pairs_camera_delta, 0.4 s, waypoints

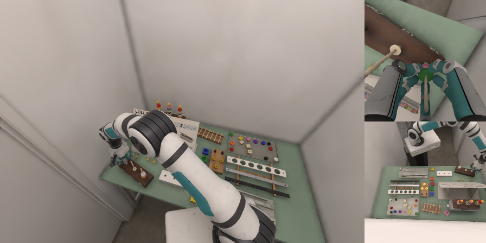R -340 222 878, 0 69 72, -59 -58 56, 28, tips 0 -21 146, 21 -7 146, 14 18 147, -13 18 147, -20 -7 146. Base. Camera 877, 0 -70 -72

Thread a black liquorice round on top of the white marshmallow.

position x=+0 y=+0 z=+0 grip=+11 thumb thumb_x=+0 thumb_y=-6 thumb_z=+0 index index_x=+5 index_y=-2 index_z=+0 middle middle_x=+3 middle_y=+4 middle_z=+0 ring ring_x=-3 ring_y=+4 ring_z=+0 little little_x=-5 little_y=-1 little_z=+0 | base forward=+0 left=+0 turn_left=+0.0
